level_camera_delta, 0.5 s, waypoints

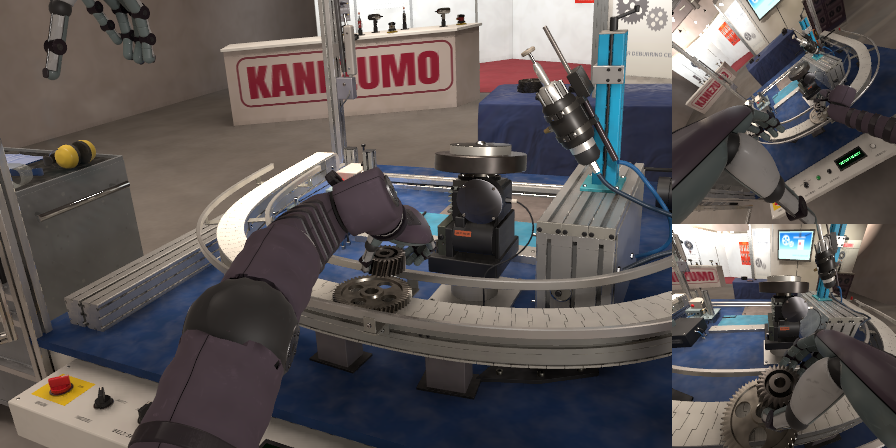R 43 447 1026, -25 83 50, 81 -10 57, 63, tips 15 4 140, 21 82 141, 4 82 141, -12 75 136, -27 77 121. L -272 61 758, 0 100 0, -49 0 -87, 114, tips 15 24 137, 21 -109 141, 4 -109 140, -13 -110 136, -28 -111 118. Camera 670, -3 35 94, 100 9 0

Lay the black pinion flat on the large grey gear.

R475514514500500500485t503538493i499478496m500487497r500496499l500500500 L500500500500500500500
